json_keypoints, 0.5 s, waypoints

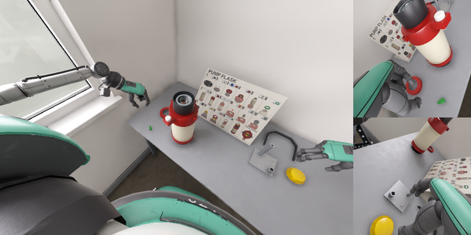R 406 -424 863, 1 1 -100, 15 99 1, 76, tips 15 2 124, 23 93 126, 6 92 125, -10 40 66, -21 39 60. L 435 333 922, 0 0 -100, -56 83 0, 17, tips 15 -25 124, 16 -69 125, 6 -44 74, -10 -40 66, -22 -39 60. Base. Head 19 48. Camera 105 25 1344, 58 22 -79, 32 -95 -2
{"right": {"points": [405.4, -425.1, 982.6, 399.4, -471.9, 862.3, 413.4, -376.8, 862.9], "thumb": [14.9, 1.5, 124.4], "index": [23.3, 92.9, 125.7], "middle": [6.2, 92.4, 125.1], "ring": [-9.8, 40.3, 66.1], "little": [-20.9, 39.0, 59.8]}, "left": {"points": [435.7, 332.8, 1042.4, 425.0, 348.2, 922.5, 445.6, 317.5, 922.4], "thumb": [14.7, -24.6, 124.1], "index": [15.5, -69.1, 125.3], "middle": [6.4, -44.0, 73.6], "ring": [-10.1, -40.0, 65.9], "little": [-21.7, -38.7, 59.6]}, "base": [0.0, 0.0, 0.000], "head": [0.330, 0.839]}

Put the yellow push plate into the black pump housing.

{"right": {"points": [403.2, -461.7, 899.1, 401.4, -510.5, 779.4, 407.4, -414.4, 778.8], "thumb": [15.2, 1.4, 124.4], "index": [23.3, 92.7, 125.7], "middle": [6.2, 92.3, 124.8], "ring": [-9.5, 40.4, 65.6], "little": [-21.3, 39.1, 60.1]}, "left": {"points": [435.9, 333.0, 1041.9, 425.1, 348.5, 922.0, 445.8, 317.7, 921.9], "thumb": [14.5, -24.4, 124.1], "index": [15.4, -68.9, 125.3], "middle": [6.3, -44.1, 73.0], "ring": [-10.2, -40.0, 65.7], "little": [-21.4, -38.7, 59.6]}}
